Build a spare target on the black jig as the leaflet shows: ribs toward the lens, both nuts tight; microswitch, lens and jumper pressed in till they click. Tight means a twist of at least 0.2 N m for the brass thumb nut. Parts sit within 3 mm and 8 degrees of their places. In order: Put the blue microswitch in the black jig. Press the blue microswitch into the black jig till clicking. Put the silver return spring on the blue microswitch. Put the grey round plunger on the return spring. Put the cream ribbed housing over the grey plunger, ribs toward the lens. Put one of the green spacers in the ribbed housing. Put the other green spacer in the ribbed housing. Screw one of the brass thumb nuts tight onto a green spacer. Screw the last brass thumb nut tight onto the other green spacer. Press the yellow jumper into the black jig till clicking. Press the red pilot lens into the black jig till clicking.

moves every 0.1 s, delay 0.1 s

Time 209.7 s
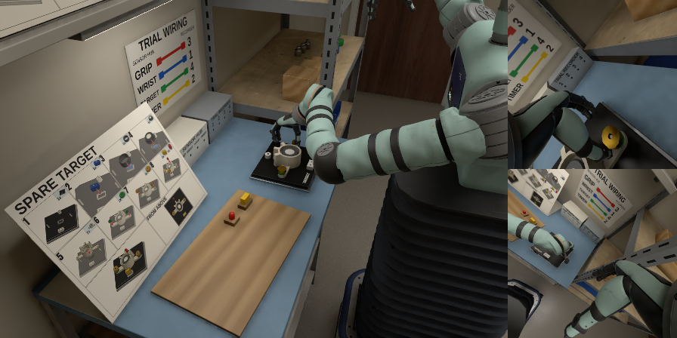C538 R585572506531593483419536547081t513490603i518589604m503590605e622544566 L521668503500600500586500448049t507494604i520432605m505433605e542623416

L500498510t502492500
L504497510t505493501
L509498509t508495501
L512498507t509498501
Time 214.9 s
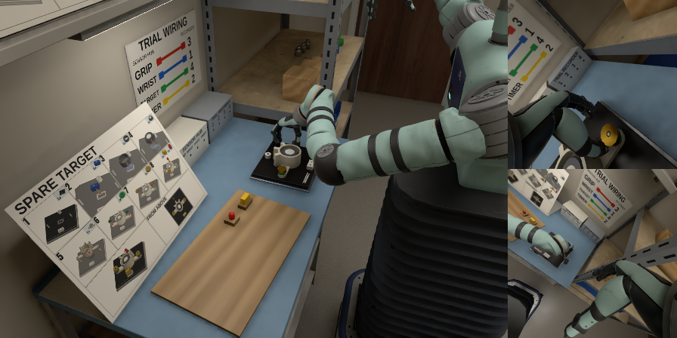C538 R585572506531593483419536547081t513490603i518589604m503590605e622544566 L523668502500600501586500449044t507490604i520432605m505433605e542625414

L495498507t505496501
L499498509t505498501
L504498510t506499500
L508498510t507501500
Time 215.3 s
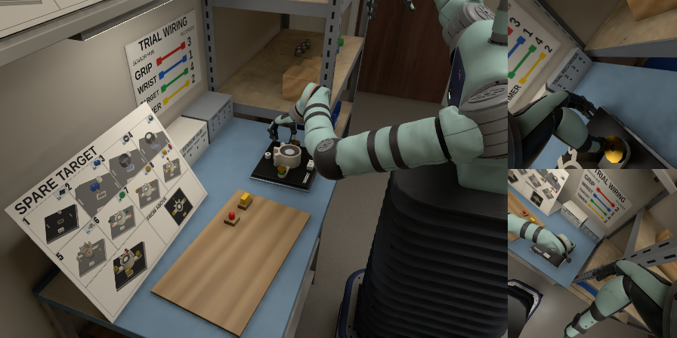C538 R584572506531593483419536547081t513490603i518589604m503590605e622544566 L521668506501600500586500448038t509483604i520432605m505433605e543623418

L510499508
L512499504t507507501
L512499500t507510501
Lt504510501
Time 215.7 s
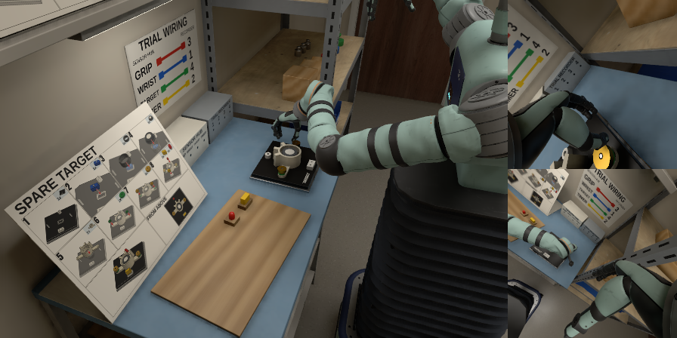C538 R585572507531593483419536547081t513490603i518589604m503590605e622544566 L525668509501600500586500449039t517484604i520432605m505433605e545624421

Lt500509500
Lt497503500
Lt496499500
L501497500t496496500i500502500m500502500
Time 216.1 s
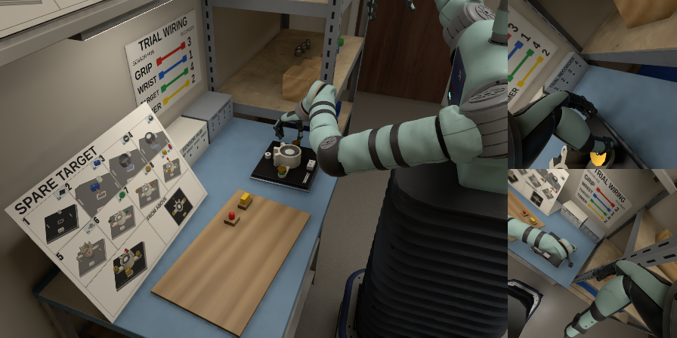C538 R585572506531593483419536547081t513490603i518589604m503590605e622544566 L526668509500600501586500449046t517491604i520432605m505433605e545624421

L503491504500502500500t496495500
L504487505500504500500t498490499i499505500m500504499
L505488495500506500500t500486498i499507500m500507499e493495493
L507492484500507500500t499501500i500500501m500500501e490499481
